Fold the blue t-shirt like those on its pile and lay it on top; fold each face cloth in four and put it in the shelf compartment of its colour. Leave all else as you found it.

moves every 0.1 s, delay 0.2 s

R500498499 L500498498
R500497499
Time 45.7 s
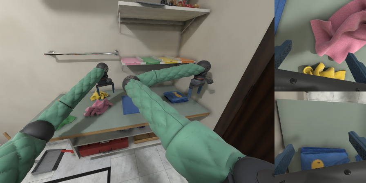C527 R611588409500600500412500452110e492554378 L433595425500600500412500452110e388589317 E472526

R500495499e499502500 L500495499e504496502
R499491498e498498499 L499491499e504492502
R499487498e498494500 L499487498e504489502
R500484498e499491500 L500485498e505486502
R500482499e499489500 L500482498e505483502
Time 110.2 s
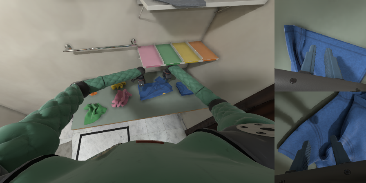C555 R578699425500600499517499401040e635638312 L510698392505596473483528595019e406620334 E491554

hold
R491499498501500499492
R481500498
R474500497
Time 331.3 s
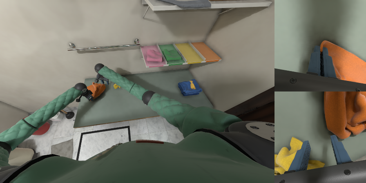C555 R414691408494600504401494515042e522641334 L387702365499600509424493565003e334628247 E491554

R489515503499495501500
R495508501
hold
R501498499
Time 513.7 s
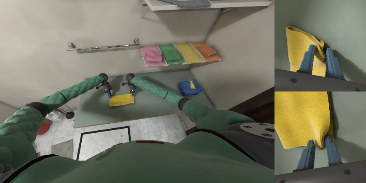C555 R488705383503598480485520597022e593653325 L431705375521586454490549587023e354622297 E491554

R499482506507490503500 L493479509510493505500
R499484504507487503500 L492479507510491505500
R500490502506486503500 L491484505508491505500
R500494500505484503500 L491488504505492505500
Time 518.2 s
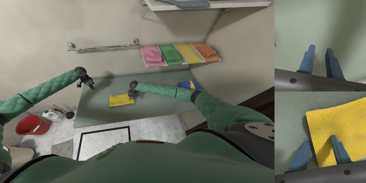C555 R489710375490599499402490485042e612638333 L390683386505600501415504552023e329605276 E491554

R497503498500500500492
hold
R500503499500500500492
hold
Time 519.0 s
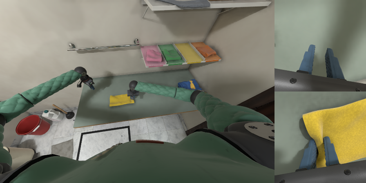C555 R487710375489599499402489484016e612639333 L390683386505600501415504552023e329605276 E491554

hold
hold
R502504499500500500495
R501500499500500501500
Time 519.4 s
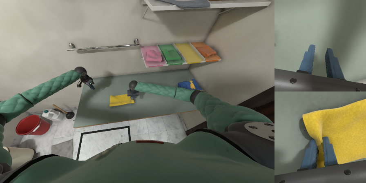C555 R487710375489599498402489484013e611639333 L390683386505600501415504552023e329605276 E491554

R501493499500500503494
R499486499499500505494
R498481499499500505500e504495503
R496478499500500505500
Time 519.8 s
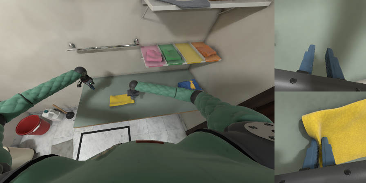C555 R487708374486599498402486484007e614638332 L390683386505600501415504552023e329605276 E491554

R494478498500500504500
R495483497499500503500
hold
R500497499
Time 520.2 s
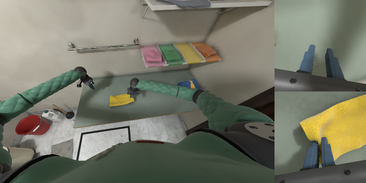C555 R485700374480598497403480485007e615636333 L390683386505600501415504552023e329605275 E491554

hold
hold
R497492498501500498500
R492484497501500495500
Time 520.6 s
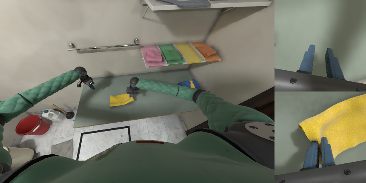C555 R484699373479598496403479485007e615636333 L390683386505600501415504552023e329605275 E491554

R484479496501500492500
R479478496502500490500
R475480494502500490500
R473482494502500491500
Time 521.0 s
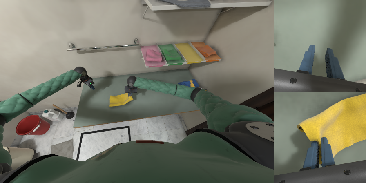C555 R479693372487599498402487485007e606635339 L390683386505600501415504552023e329605275 E491554

R472489494501500492500e456496518
R470493495501500492500e454496517
R469496495501500492500
R468498494501500492500
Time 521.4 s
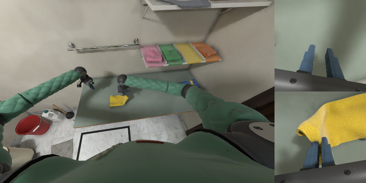C555 R468688370500600500401500484006e590634346 L390683386505600501415504552023e329605275 E491554

R468501494502500493490
R468506493502500492500
R471510494502500492500
R473512495502500492500
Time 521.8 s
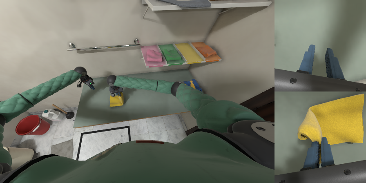C555 R456688368510599502402510485006e576634348 L390683386505600501415504552023e330605275 E491554

R475517495501500492500e454499501
R478519496501500492500
R483521498502500492500
R487521498502500493500
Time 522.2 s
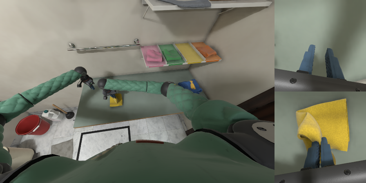C555 R444694366522598504404522485005e558635349 L391683386505600501415504552023e330605275 E491554

R492517497501500494500
R495512497501500496500
hold
R500501499
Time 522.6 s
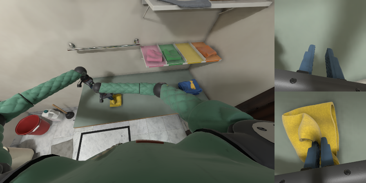C555 R438702366532595505406532486005e546635347 L391683386505600501415504552023e330605275 E491554

hold
R501499499
R501499499500500500519
hold
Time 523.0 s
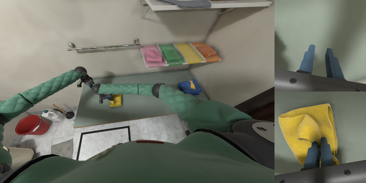C555 R438704366533594506407534486005e544636346 L391683386505600501415504552023e330605275 E491554

hold
hold
hold
hold
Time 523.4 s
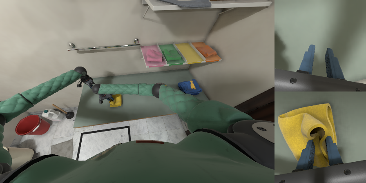C555 R438704366533594506407534486024e544636346 L391683386505600501415504552023e330605275 E491554

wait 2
R497497498 L493497496
R493495497 L485495492501502501500
R488491497500500501500 L477494487501504500500
R487488497499500503500 L475494484500505500500
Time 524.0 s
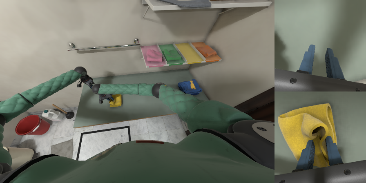C555 R436704365533594506407534486024e543636346 L389683385505600501415504552023e328603273 E491554

R488484497499500506500 L472493482500506500500
R492483497499500508500e501496503 L476493481501506500500
R497482498499500508500 L478493481501506500500
R502482499499500508500 L481494483500506501500
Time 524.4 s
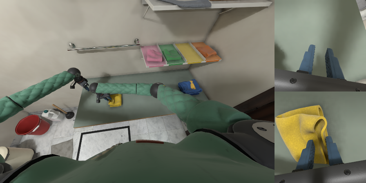C555 R432700364529596505406530486024e542635346 L380681380505600501419504558023e325600267 E491554

R505486500499500506500 L485495486500505501500
R505489501499500504500 L491496489500504500500
L495497493
R502497499500500501500
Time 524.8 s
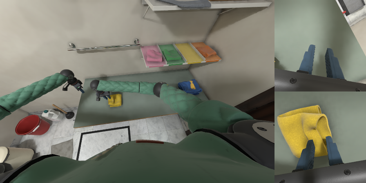C555 R431694364519598503403519485024e547635348 L371679373505600502424503565023e320595259 E491554

hold
hold
R503504501500500501536
R505509502
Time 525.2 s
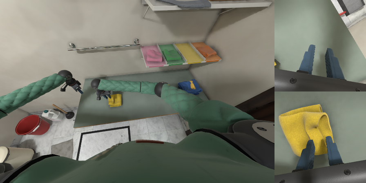C555 R432692365517599503403517485024e549635348 L370679372505600501425503566023e319594257 E491554

R506515502500500501500
R504519501
R503521500500500501500
R501520499
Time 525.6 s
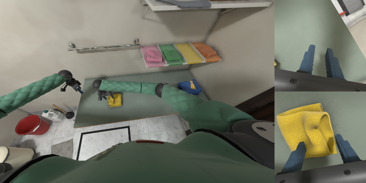C555 R434697366516599503402516485060e551637346 L370679372505600501425503566023e319594257 E491554

R501519499
R500517499e492503497
R501513500 Le502501507
R500509500
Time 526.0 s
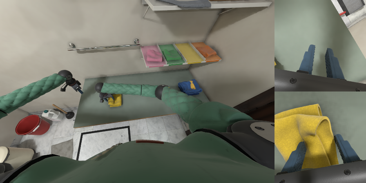C555 R434706366515599503402516485060e550640344 L370679372505600501425503566023e319594257 E491554

R501504499
R501502499
hold
hold
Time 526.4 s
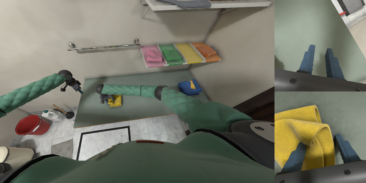C555 R433709366516599503402516485060e549640344 L370679372505600501425503566023e319593258 E491554

hold
hold
R503501500500500501460
R505501500500500501460
R505501500500500501460
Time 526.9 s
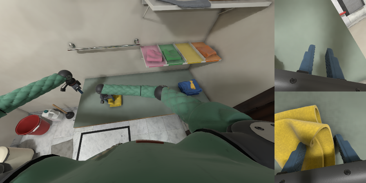C555 R433709366516599503402516485060e549640344 L369679372505600501425503566023e319593258 E491554

R503501499500499501490
R503503499500500501490
R504503500500500501492
R504502500500500500490
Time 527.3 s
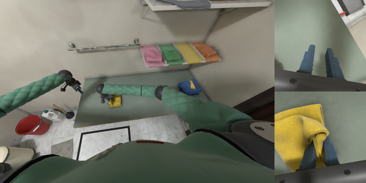C555 R435708367516599503402516485016e550639345 L369679372505600501425503566023e319593258 E491554

R503501499500500501494
R501500499500500501495
R502498499500500500493
R502494499500500500495
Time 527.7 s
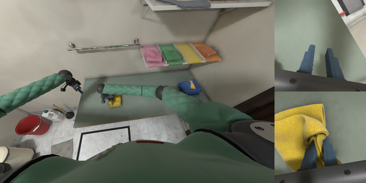C555 R435708367515599503402516485009e551640344 L369679372505600501425503566023e319593258 E491554

R502490499500500501495
R503486499500500501495 L501497499
R505484499
R504488499
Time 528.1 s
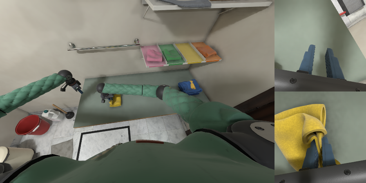C555 R436705366515599503402515485009e553639345 L370679372505600501425503566023e319593258 E491554

hold
hold
hold
hold
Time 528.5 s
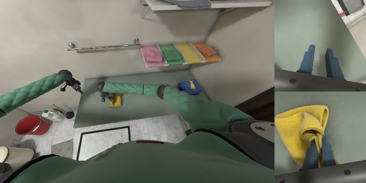C555 R437703366515599503402515485009e554638345 L369679372505600501425503566023e319593258 E491554

hold
R505489499500500502500
R509479500499500504500e511494505
R513470501500502506500e519493506
R517465502501504507500e524495505
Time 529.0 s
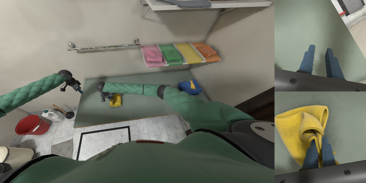C555 R438700366513599503402513485009e558638346 L370679372505600501425503566023e319593258 E491554

R519464503503507508500e527497502
R520465504504511507500e525498501
R518470504505514506500
R514478502506515504500
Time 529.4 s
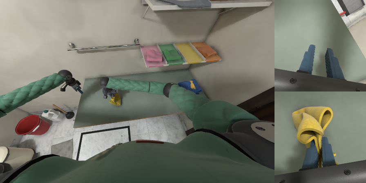C555 R443688367504600504401504490008e567636347 L370679371505600501425503566023e319593257 E491554

R510482502506515504500
R509484502506516504500
R508486503505516504500
R507487502505516504500
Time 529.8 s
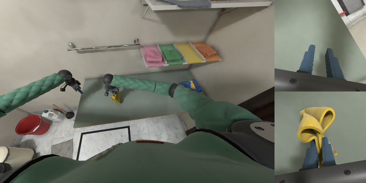C555 R449677369498599513401496513008e576638346 L369679372505600501425503566023e318593257 E491554

R507487502506516505500
R507487502506516505500e503504495
R508486503506516504500e502503497
R509485503506516504500e501504496
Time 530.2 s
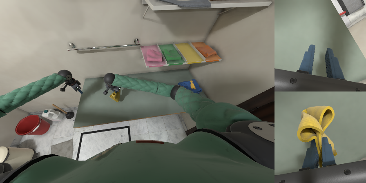C555 R452672370495598521407488535008e579640343 L369679372505600501425503566023e319593258 E491554

R509485502506515506500e504506494
R509483503507514507500e506505494
R510482504507514508500e506505494
R510482504507514508500e506505494
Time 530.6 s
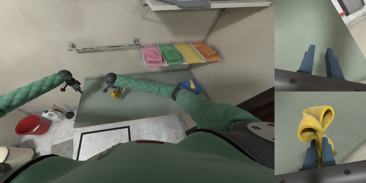C555 R455668372495596529416480551008e581642341 L369679372505600501425503566023e319593258 E491554

R510482504507514508500e505505494
R510481504508514508500e504505494
R511481504508515508500e504505494
R511482504508514507500
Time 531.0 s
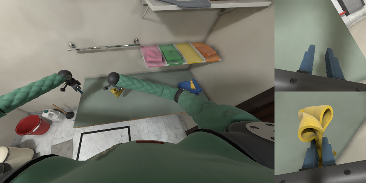C555 R459660374490591540432464564008e585644338 L369679372505600501425503566023e318593258 E491554

R512483504507513507500
R511484504506511506500
R509487503505509505500
R506489502504507504500
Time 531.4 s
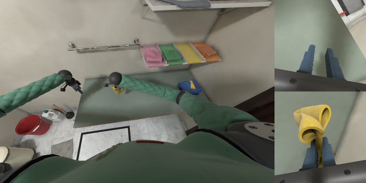C555 R463653376490585551450451571008e588646335 L369679372505600501425503566023e318593258 E491554

hold
R501497499501502501500
R501499499
hold
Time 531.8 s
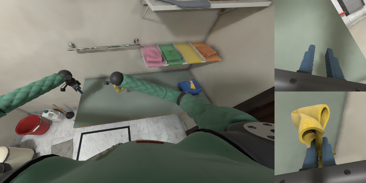C555 R465650377491583555457447573008e588647334 L369679372505600501425503566023e318593258 E491554

hold
hold
hold
hold
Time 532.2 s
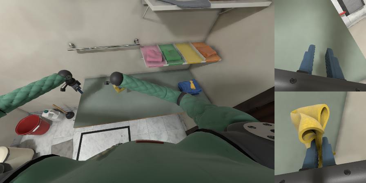C555 R465650377491583555457447573008e588647334 L369679372505600501425503566023e318593258 E491554

hold
hold
hold
hold
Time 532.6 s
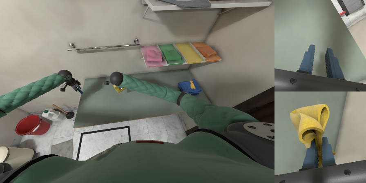C555 R465650377491583555457447573008e588647334 L369679372505600501425503566023e318593258 E491554

hold
hold
hold
R506490502503503503500
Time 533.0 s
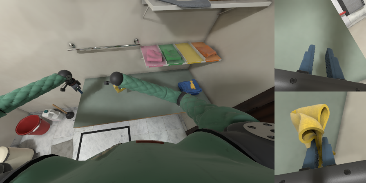C555 R465650377491583555457447573008e588647334 L369679372505600501425503566023e318593258 E491554

R512481505506505506500e509496501
R518472507509507508500e515494501
R521466509511508509500
R522462509512508510500
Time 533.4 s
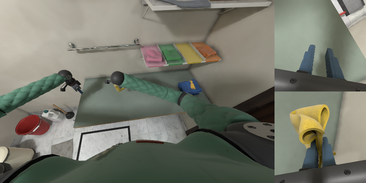C555 R468645378489579560463441572008e592646334 L369679372505600501425503566023e319593258 E491554

R522461509512508510500e514496500
R522460509512508509500e514493502
R522458510512508509500e513491504
R522455508512505507500e514488506
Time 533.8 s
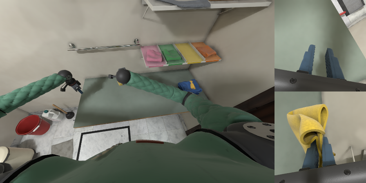C555 R475632382487569571478428566008e597645334 L369679372505600501425503566023e318593258 E491554

R522452508512502504500e515485509
R521448509512501503500e514482511
R521447510512501503500e512480512
R521448509512501503500e513480511
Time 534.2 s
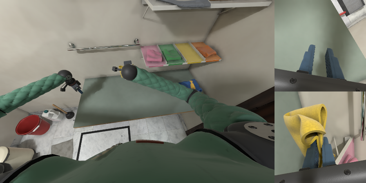C555 R485611386486553583490415553008e606638337 L369679372505600501425503566023e318593258 E491554

R522450509512501503500e515480510
R524456508512501503500e520482505
R526462508512501503500
R530470509508500502500 L501498499
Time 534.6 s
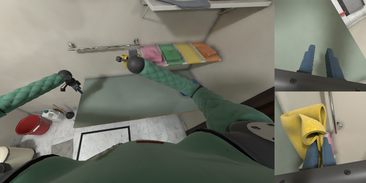C555 R492593390485541590494409541008e610631340 L369679372505600501425503566023e318593258 E491554

R533477509504500501500e531485493
R539481511e537482490
R541484511502500500500e540482486
R546486511502500500500e545482480
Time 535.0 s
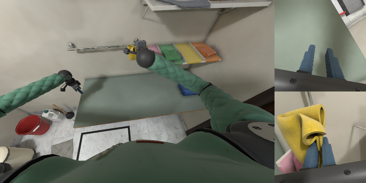C555 R506580395485531594496405531008e626623338 L369679372505600501425503566023e318593258 E491554

R548488511e546481476
R548490511e546480473
R544492510502500501500e541481473
R535495508
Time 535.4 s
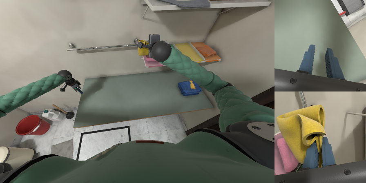C555 R524575400485530594496405530008e646614328 L368679372505600501425503566023e318593257 E491554

R525498505
R513499502
hold
R501499499
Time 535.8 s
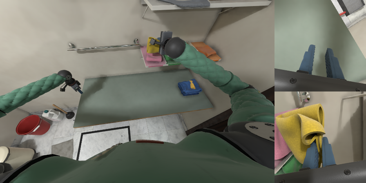C555 R536573404484529594497404529008e655609321 L368678372505600501425503566023e317593258 E491554

hold
hold
hold
hold
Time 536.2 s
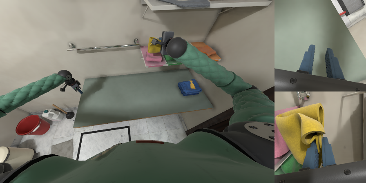C555 R537574404484529595497404529008e656609320 L368679372505600501425503566023e317593258 E491554

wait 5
Re492511500
Re485524498
R501499499501500500500e479533497
Re476536496
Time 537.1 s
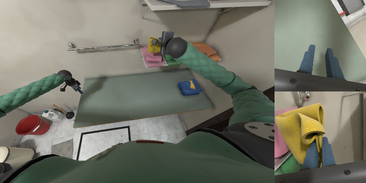C555 R537574404484529594497404529008e654613320 L368679372505600501425503566023e317593258 E491554

Re473538495
R502498499e472536495
Re469537495
Re467536495
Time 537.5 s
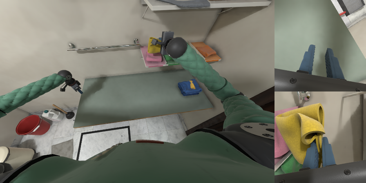C555 R537574404484529594496404529008e647623318 L368679372505600501425503566023e317593258 E491554

Re466535495
Re464533495
Re461533494
Re460531494
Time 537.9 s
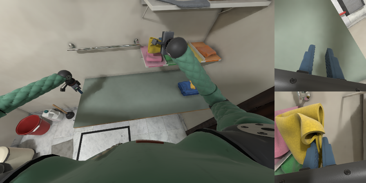C555 R537574404484529594496404529008e636638315 L368679372505600501425503566023e318593258 E491554

Re458530494
Re451534493
Re432545489
Re433540490
